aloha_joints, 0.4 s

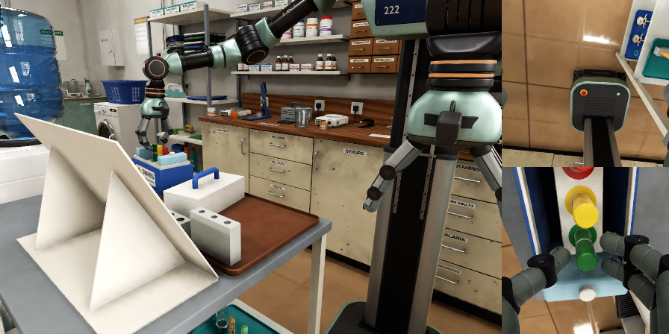R joints 10 56 55 57 -75 -18, 409 -681 982, 8 -3 -100, 98 -19 8, 24, tips 0 -21 145, 12 20 146, -12 21 146. L joints 42 -12 57 -9 -99 96, 618 131 1038, 0 0 -100, 0 -100 0, 126, tips 0 75 145, 12 -74 147, -12 -74 147. Torso joints 915. Base. Camera 1034 164 1201, -77 -57 -28, -60 80 0
[0.732, -0.205, 0.995, -0.155, -1.735, 1.684, 1.00, 0.000, 0.075, 0.145, 0.012, -0.074, 0.147, -0.012, -0.074, 0.147, 0.176, 0.969, 0.953, 0.986, -1.305, -0.318, 0.19, 0.000, -0.021, 0.145, 0.012, 0.020, 0.146, -0.012, 0.021, 0.146, 0.915, 0.000, 0.000, 0.000]

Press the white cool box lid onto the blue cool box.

[0.730, -0.205, 0.998, -0.155, -1.736, 1.684, 1.00, 0.000, 0.075, 0.145, 0.012, -0.074, 0.147, -0.012, -0.074, 0.147, 0.143, 1.007, 1.012, 1.024, -1.325, -0.281, 0.22, 0.000, -0.024, 0.145, 0.012, 0.022, 0.146, -0.012, 0.022, 0.146, 0.915, 0.000, 0.000, 0.000]
